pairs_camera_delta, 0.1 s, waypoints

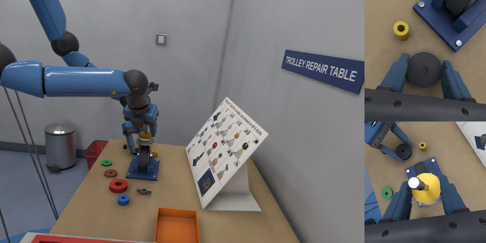R -125 30 862, 2 60 80, 97 18 -16, 47. L -180 117 1063, 25 96 -15, -79 11 -61, 54. Base. Camera 499, 12 -94 -33

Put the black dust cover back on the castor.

R: position x=+0 y=-1 z=+0 rotation rx=+0.1 ry=-0.3 rz=-0.3 grip=+15 | L: position x=+8 y=-62 z=-32 rotation rx=+0.3 ry=-0.2 rz=-0.2 grip=-10 | base forward=+0 left=+0 turn_left=+0.0
